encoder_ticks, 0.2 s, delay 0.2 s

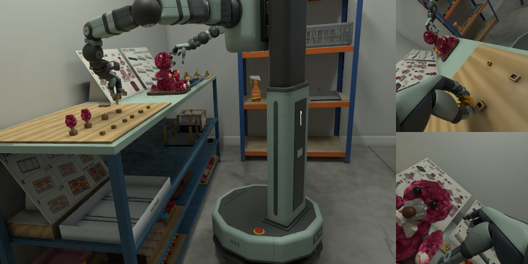R joints 107 38 51 88 -3 3 -61, 647 -92 963, 28 41 -87, 78 43 46, 60, tips 12 -10 103, 13 89 104, 6 36 62, -8 34 55. L joints 94 87 75 76 64 -37 -155, 381 497 854, 0 0 -100, -51 86 0, 18, tips 12 -23 104, 20 -52 106, 6 -53 105, -8 -36 47. Torso joints 713. Base. Camera -654 1120 1026, 66 -69 -28, -73 -68 -7
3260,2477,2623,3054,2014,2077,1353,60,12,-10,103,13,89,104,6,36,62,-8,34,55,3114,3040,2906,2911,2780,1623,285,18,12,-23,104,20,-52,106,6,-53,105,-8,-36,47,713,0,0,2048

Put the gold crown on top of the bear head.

3260,2478,2623,3054,2014,2077,1353,61,12,-10,103,13,89,104,6,36,62,-8,34,55,3147,3046,2923,2926,2827,1637,289,3,15,-43,97,18,-41,102,5,-44,102,-8,-35,47,713,0,0,2048
